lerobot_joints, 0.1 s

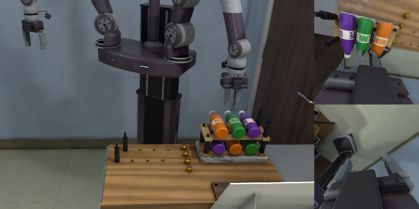R joints 65 19 8 112 0 41 -65, 213 -512 317, 0 0 -100, 0 -100 0, 94. L joints 71 7 40 111 -1 22 -38, 155 468 226, -1 1 -100, 52 -86 -1, 28. Torso joints 881. Base. Camera 1273 692 752, -80 -40 -44, -46 89 4
{"right_j1.pos": 64.7, "right_j2.pos": 18.8, "right_j3.pos": 7.8, "right_j4.pos": 112.2, "right_j5.pos": -0.1, "right_j6.pos": 41.2, "right_j7.pos": -64.6, "right_grip.pos": 100, "left_j1.pos": 70.7, "left_j2.pos": 6.8, "left_j3.pos": 39.8, "left_j4.pos": 110.9, "left_j5.pos": -1.4, "left_j6.pos": 22.2, "left_j7.pos": -38.3, "left_grip.pos": 29, "t1.pos": 881.3, "forward.pos": 0.0, "left.pos": 0.0, "turn_left.pos": 0.0}

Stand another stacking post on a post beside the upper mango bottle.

{"right_j1.pos": 64.7, "right_j2.pos": 18.9, "right_j3.pos": 7.8, "right_j4.pos": 112.2, "right_j5.pos": 0.0, "right_j6.pos": 41.3, "right_j7.pos": -64.7, "right_grip.pos": 100, "left_j1.pos": 62.5, "left_j2.pos": 4.6, "left_j3.pos": 42.9, "left_j4.pos": 115.7, "left_j5.pos": -0.1, "left_j6.pos": 16.9, "left_j7.pos": -31.3, "left_grip.pos": 29, "t1.pos": 881.3, "forward.pos": -0.1, "left.pos": 0.0, "turn_left.pos": 0.0}
